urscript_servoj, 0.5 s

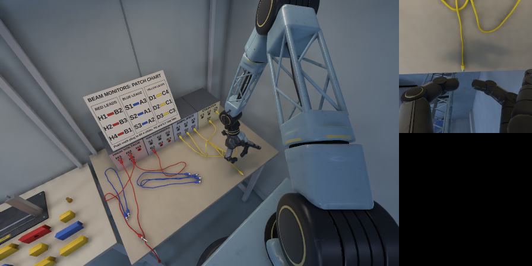R joints 40 61 9 112 136 -32 -76, 436 -310 108, -35 -4 -94, -10 -99 8, 25, tips 0 -25 158, 30 125 157, 0 23 160, -30 125 157. Torso joints 817. Camera 142 217 952, 51 -42 -75, -64 -77 0
servoj([0.6979, 1.0600, 0.1557, 1.9537, 2.3790, -0.5521, -1.3233])
rq_move(213)
set_thumb([0.000, -0.025, 0.158])
set_index([0.030, 0.125, 0.157])
set_middle([0.000, 0.023, 0.160])
set_ring([-0.030, 0.125, 0.157])
set_torso([0.817])

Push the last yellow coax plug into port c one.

servoj([0.6409, 1.2833, 0.1358, 1.7110, 2.4687, -0.8501, -1.3307])
rq_move(214)
